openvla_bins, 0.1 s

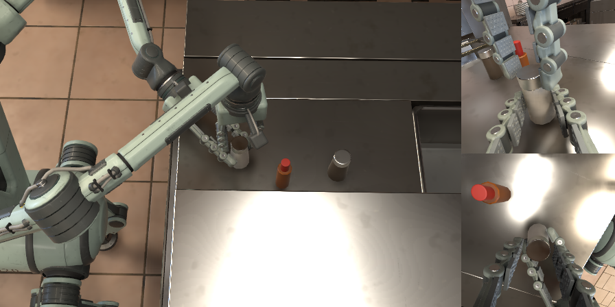R 17 -25 1224, 0 44 90, -99 14 -7, 44. L 10 -8 1270, 71 71 -2, -67 67 -32, 35. Camera 1182, 0 -44 -90

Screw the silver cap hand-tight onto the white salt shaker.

128 128 128 128 128 128 119 128 128 128 128 128 128 56
